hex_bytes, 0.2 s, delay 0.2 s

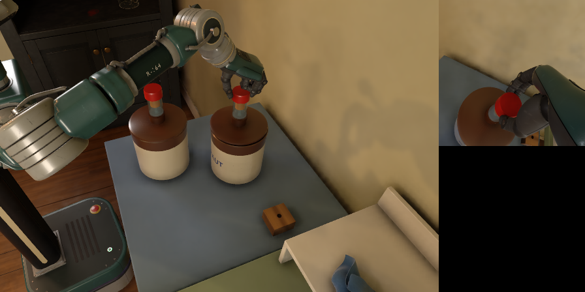R 58 461 624, -2 99 12, 95 -2 30, 36, tips 15 22 124, 23 73 125, 6 73 126, -10 43 56, -22 42 51. Camera 1491, 1 72 69, 100 -1 0

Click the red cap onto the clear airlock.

7F080D8128008007FFC807F67E680E8068107FF80080D7FD800800800800800800
